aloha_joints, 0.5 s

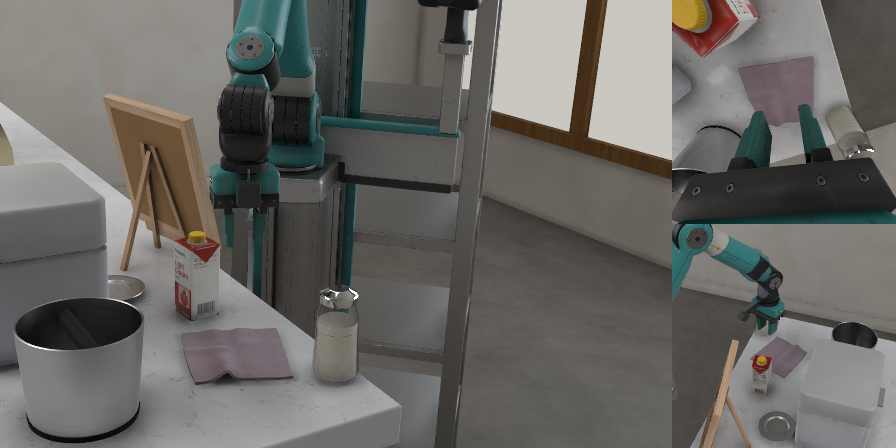R joints -6 26 112 0 42 -21, 649 -56 1088, 0 0 -100, -45 89 -1, 32. Torso joints 784. Camera 1817 310 1524, -93 -18 -32, -21 98 5
[-0.108, 0.455, 1.955, 0.006, 0.728, -0.359, 0.35, 0.784]

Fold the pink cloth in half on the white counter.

[-0.215, 0.622, 1.903, 0.056, 0.602, -0.263, 0.35, 0.784]
